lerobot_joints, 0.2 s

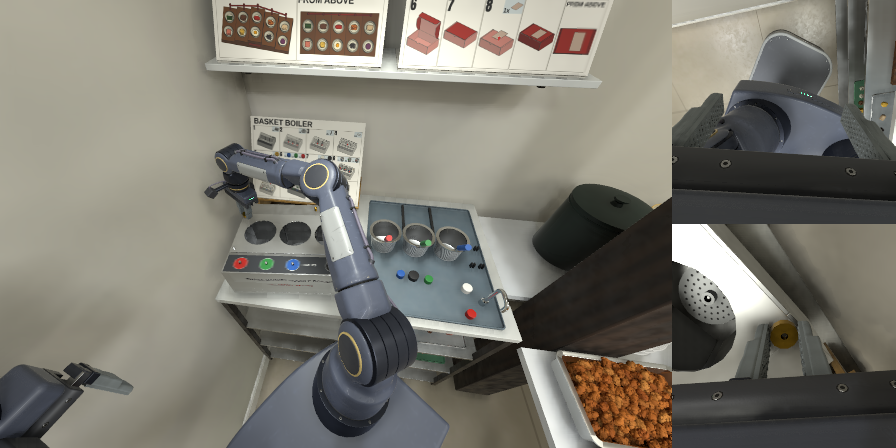R joints 21 62 42 48 -54 78 -83, 663 -275 161, 9 6 -99, 99 8 10, 25. L joints -42 -12 -4 113 -16 91 60, 251 157 381, 0 0 -100, 34 -94 0, 110. Torso joints 593. Base. Head -47 48. Camera 26 -58 765, 45 -49 -74, -73 -68 0
{"right_j1.pos": 21.0, "right_j2.pos": 61.9, "right_j3.pos": 42.2, "right_j4.pos": 48.3, "right_j5.pos": -54.4, "right_j6.pos": 77.9, "right_j7.pos": -82.9, "right_grip.pos": 23, "left_j1.pos": -41.9, "left_j2.pos": -11.7, "left_j3.pos": -3.7, "left_j4.pos": 113.5, "left_j5.pos": -16.4, "left_j6.pos": 90.7, "left_j7.pos": 59.7, "left_grip.pos": 100, "t1.pos": 593.3, "forward.pos": 0.0, "left.pos": 0.0, "turn_left.pos": 0.0, "pan.pos": -47.0, "tilt.pos": 48.1}

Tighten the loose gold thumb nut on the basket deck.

{"right_j1.pos": 19.7, "right_j2.pos": 61.2, "right_j3.pos": 38.4, "right_j4.pos": 48.1, "right_j5.pos": -51.2, "right_j6.pos": 76.7, "right_j7.pos": -54.7, "right_grip.pos": 12, "left_j1.pos": -41.9, "left_j2.pos": -11.6, "left_j3.pos": -3.7, "left_j4.pos": 113.4, "left_j5.pos": -16.4, "left_j6.pos": 90.8, "left_j7.pos": 59.7, "left_grip.pos": 100, "t1.pos": 593.0, "forward.pos": 0.1, "left.pos": 0.0, "turn_left.pos": 0.0, "pan.pos": -46.9, "tilt.pos": 48.1}
